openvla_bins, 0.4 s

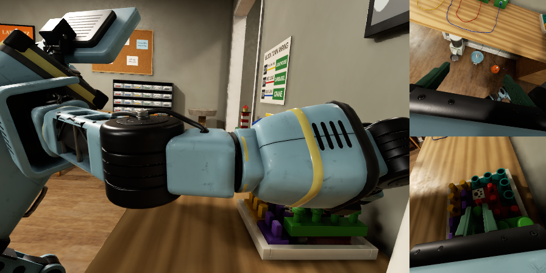R 202 126 494, -17 50 85, 98 12 13, 20. L -488 -191 1039, 68 71 18, 8 17 -98, 110. Base. Camera 269, 6 -99 -16

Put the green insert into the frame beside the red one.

126 131 128 128 128 128 20 128 128 128 128 128 128 255 128 128 128
